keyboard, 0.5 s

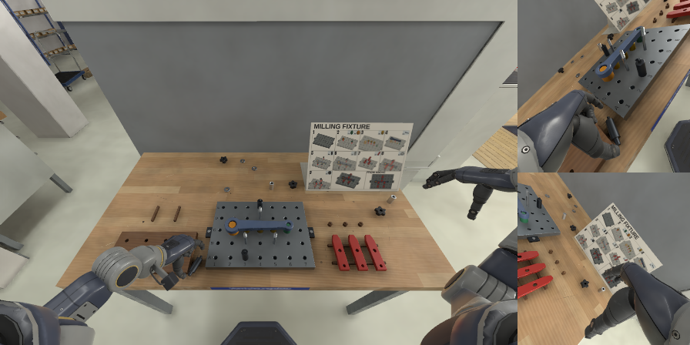R 538 437 319, 0 100 0, -43 0 90, 96, tips 15 -12 123, 21 106 124, 4 106 125, -13 107 122, -28 104 102. L -209 624 218, 12 99 -5, -42 0 -91, 54, tips 15 0 124, 15 -94 125, 6 -44 74, -10 -40 66, -22 -39 59. Base. Head 0 46. Camera 1531, 0 72 70, 100 0 0

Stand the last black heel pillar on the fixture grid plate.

L> a4 f32 w1 x1
